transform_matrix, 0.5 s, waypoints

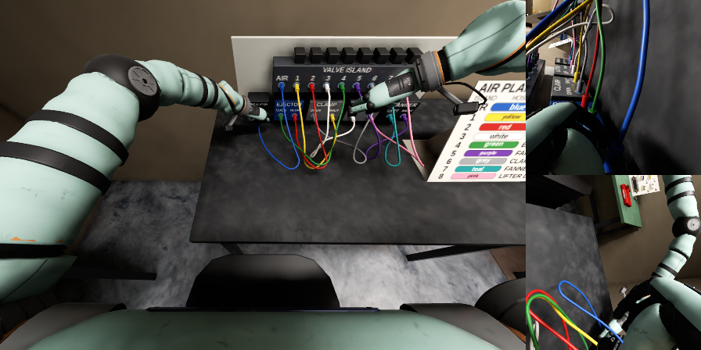R 464 -228 245, 44 10 -89, -22 98 0, 14, tips 14 21 90, 14 58 91, 6 37 62. L 664 14 44, 51 -1 -86, 1 100 0, 3, tips 15 -27 90, 15 -48 92, 6 -38 52. Base. Head 0 52. Camera 123 -2 521, 52 0 -85, 0 -100 0
right matrix: -0.869 -0.221 0.443 0.464 -0.196 0.975 0.102 -0.228 -0.455 0.001 -0.891 0.245; gripper: 0.014; thumb: 0.014 0.021 0.090; index: 0.014 0.058 0.091; middle: 0.006 0.037 0.062
left matrix: -0.858 0.014 0.513 0.664 0.012 1.000 -0.008 0.014 -0.513 0.000 -0.859 0.044; gripper: 0.003; thumb: 0.015 -0.027 0.090; index: 0.015 -0.048 0.092; middle: 0.006 -0.038 0.052
base: 0.000 0.000 0.000
head: 0.001 0.908

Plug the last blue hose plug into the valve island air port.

right matrix: -0.869 -0.221 0.443 0.464 -0.196 0.975 0.102 -0.228 -0.455 0.002 -0.891 0.245
left matrix: -0.858 0.013 0.513 0.670 0.011 1.000 -0.008 0.014 -0.513 -0.001 -0.858 0.045; gripper: 0.000; thumb: 0.015 -0.034 0.087; index: 0.017 -0.041 0.088; middle: 0.006 -0.038 0.053
